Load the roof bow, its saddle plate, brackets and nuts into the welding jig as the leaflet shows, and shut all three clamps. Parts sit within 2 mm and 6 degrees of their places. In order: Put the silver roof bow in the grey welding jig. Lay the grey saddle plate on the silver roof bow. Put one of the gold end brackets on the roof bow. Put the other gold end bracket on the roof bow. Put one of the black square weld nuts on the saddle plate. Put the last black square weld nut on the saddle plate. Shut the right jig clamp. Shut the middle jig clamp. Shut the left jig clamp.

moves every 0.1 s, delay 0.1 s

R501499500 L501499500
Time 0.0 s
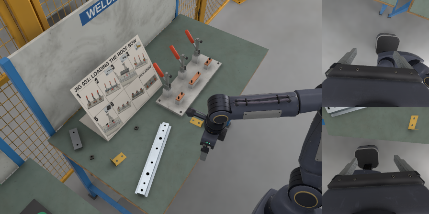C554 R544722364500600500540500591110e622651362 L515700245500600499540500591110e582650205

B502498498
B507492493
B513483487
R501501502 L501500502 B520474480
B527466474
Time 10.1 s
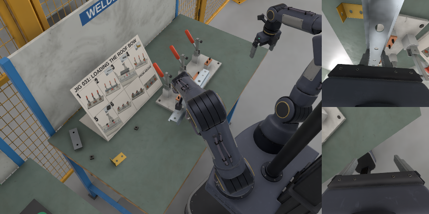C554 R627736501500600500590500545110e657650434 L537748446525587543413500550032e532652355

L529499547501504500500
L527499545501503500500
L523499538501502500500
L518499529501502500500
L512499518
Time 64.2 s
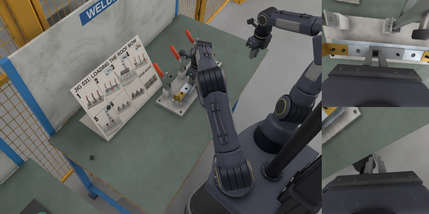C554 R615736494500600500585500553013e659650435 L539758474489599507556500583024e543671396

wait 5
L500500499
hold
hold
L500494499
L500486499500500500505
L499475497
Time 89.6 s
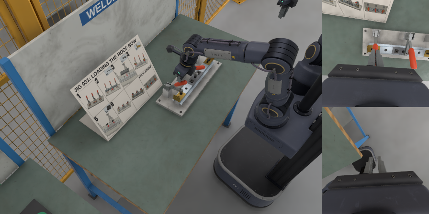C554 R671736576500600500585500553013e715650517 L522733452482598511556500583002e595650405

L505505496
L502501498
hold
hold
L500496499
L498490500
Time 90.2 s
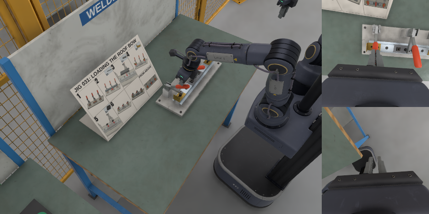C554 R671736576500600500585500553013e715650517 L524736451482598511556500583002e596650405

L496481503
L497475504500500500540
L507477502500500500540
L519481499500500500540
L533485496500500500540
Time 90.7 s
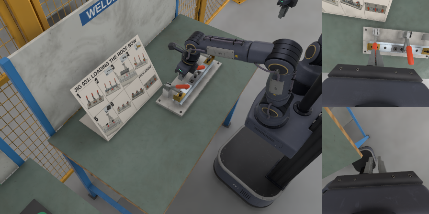C554 R671736576500600500585500553013e715650517 L524727452483598511556500583002e598649404

L541486495500500500540
L547487494500500500540
L547488494500500500540
L544489494500500499540
L537490494500500499540
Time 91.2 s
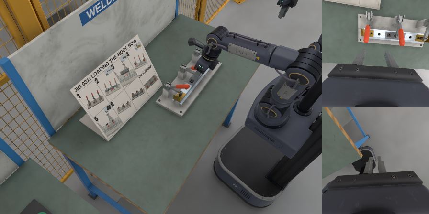C554 R671736576500600500585500553013e715650517 L545720450482598511555501583065e613649392

L526493496500500499531
L516496497
L508498499
hold
hold
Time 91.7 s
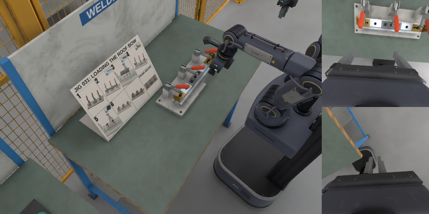C554 R671736576500600500585500553013e715651517 L557717448483598511555500583110e621651385

hold
hold
hold
hold
hold
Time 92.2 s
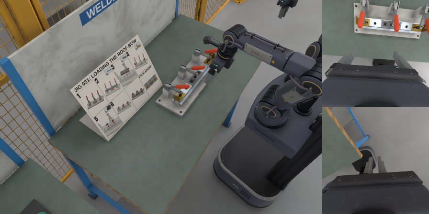C554 R671736576500600500585500553013e715650517 L557717448483598511555500583110e621651385

hold
hold
hold
hold
hold
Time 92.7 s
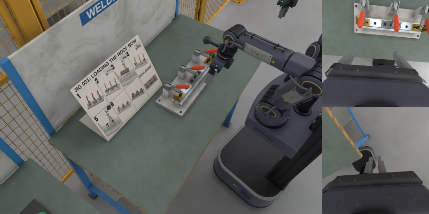C554 R671736576500600500585500553013e715650517 L557717448483598511555500583110e621651385

done
